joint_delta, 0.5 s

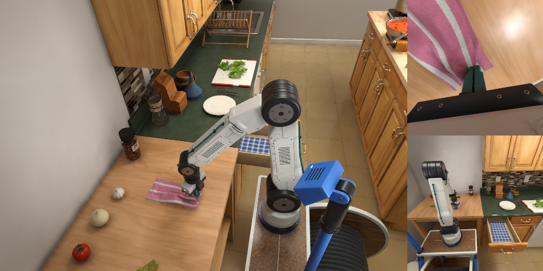R joints -6 2 137 -7 44 33, 598 -10 931, -3 -8 -100, -38 -92 9, 2. Camera 305 666 1924, 24 -71 -66, -96 -26 -8

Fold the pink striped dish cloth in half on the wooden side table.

R512490503535495461500
